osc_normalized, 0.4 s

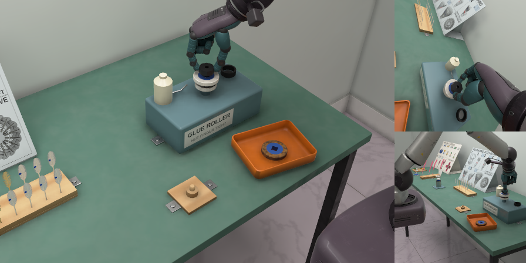R 615 60 147, 0 0 -100, 58 81 0, 16, tips 15 25 125, 17 67 126, 7 45 70, -10 42 61, -22 41 55. Camera -167 581 791, 63 -41 -66, -51 -86 4

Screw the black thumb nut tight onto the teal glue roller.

[0.000, -0.002, 0.000, 0.000, 0.000, 0.000, 0.52, -0.023, -0.126, 0.020, -0.013, 0.125, 0.022, 0.000, 0.000, 0.000, 0.000, 0.000, 0.000, 0.000, 0.000, 0.000]
